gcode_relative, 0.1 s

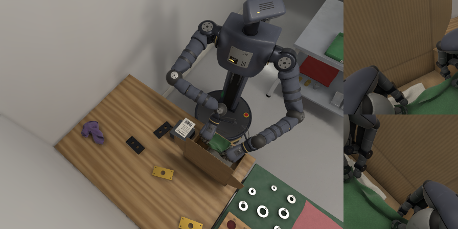R 562 26 89, 20 -9 -98, 98 -1 20, 0, tips 16 39 123, 17 54 124, 6 46 63, -10 43 56, -22 42 51. L 583 136 91, 3 -49 -87, -93 31 -20, 0, tips 11 -41 124, 17 -54 126, 7 -45 64, -10 -43 56, -22 -42 52. Base. Camera 1033 125 1386, -37 -25 -89, -48 87 -5

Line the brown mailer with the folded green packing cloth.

T1 G91 G1 X6.9 Y-0.4 Z-6.3 A0.0 B0.0 C0.0 S0.5
T2 G91 G1 X6.4 Y-1.1 Z-6.4
